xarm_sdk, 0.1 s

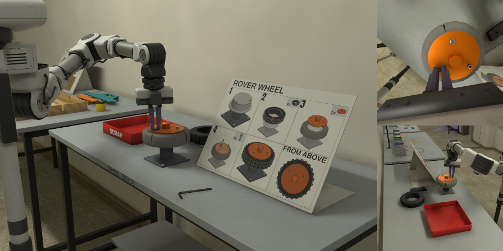R 542 -225 122, 1 -1 -100, 86 -51 1, 8. Base. Camera -200 -1178 438, 66 71 -25, 73 -68 0
arm.set_servo_cartesian([541.7, -224.6, 122.3, 179.2, 0.0, 59.3])
arm.set_gripper_position(64)
base.move(0.0, 0.0, 0.0)

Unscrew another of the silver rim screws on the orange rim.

arm.set_servo_cartesian([541.1, -225.4, 122.3, 179.7, -0.1, 58.8])
arm.set_gripper_position(180)
base.move(-0.2, 0.1, 0.0)
